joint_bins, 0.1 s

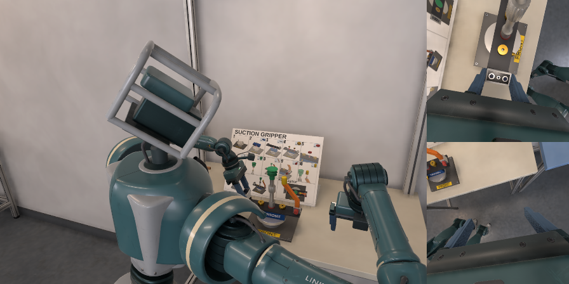R joints 81 81 -62 127 -87 84 18, 399 -300 1104, 34 18 -92, 47 -88 1, 110. L joints 86 61 -99 110 -91 55 -13, 465 208 946, 20 -35 -91, -86 -50 0, 47. Torso joints 436. Base. Camera -257 -634 1644, 52 76 -39, 81 -59 -6

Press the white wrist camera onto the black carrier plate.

128 128 128 128 128 128 128 255 127 128 128 128 127 127 129 85 128 128 128 128
